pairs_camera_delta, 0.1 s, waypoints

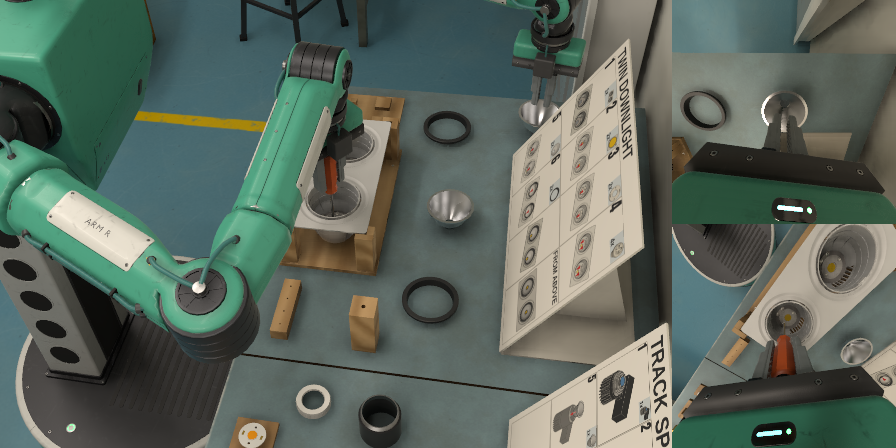R -11 -71 1308, 6 65 75, 77 -51 38, 25. L 362 -222 1503, 6 67 74, 93 23 -28, 9. Base. Camera 1868, -6 -67 -74

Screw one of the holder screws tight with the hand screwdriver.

R: position x=+0 y=-2 z=-3 rotation rx=-0.1 ry=-0.8 rz=-0.9 grip=-25 | L: position x=+0 y=+0 z=+0 grip=+1 | base forward=+0 left=+0 turn_left=+0.0
